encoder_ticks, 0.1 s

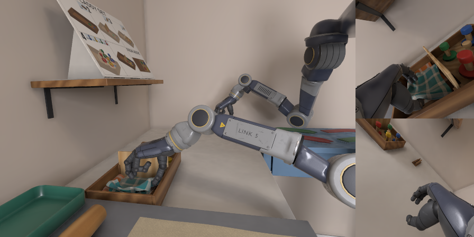R joints 81 35 -50 100 51 -88 -30, 437 -405 903, 0 0 -100, 97 26 0, 35, tips 15 21 125, 24 72 125, 6 72 125, -10 40 66, -21 39 59. L joints 21 32 -40 78 0 -52 26, 656 163 857, 29 1 -96, -96 -3 -29, 49, tips 15 -15 125, 24 -79 125, 6 -79 125, -10 -40 64, -21 -39 60. Torso joints 579. Base. Camera 444 668 1114, 21 -96 -17, -98 -21 -3
2971,2445,1479,3184,2628,1042,1708,35,15,21,125,24,72,125,6,72,125,-10,40,66,-21,39,59,2286,2418,1595,2932,2043,1453,2340,49,15,-15,125,24,-79,125,6,-79,125,-10,-40,64,-21,-39,60,579,0,0,2048

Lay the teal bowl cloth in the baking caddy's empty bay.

2971,2445,1479,3184,2628,1042,1708,36,15,22,125,24,72,125,6,72,125,-10,40,66,-21,39,59,2282,2436,1597,2931,2068,1416,2327,51,15,-14,124,24,-79,125,6,-80,125,-10,-40,66,-21,-40,59,579,0,0,2048
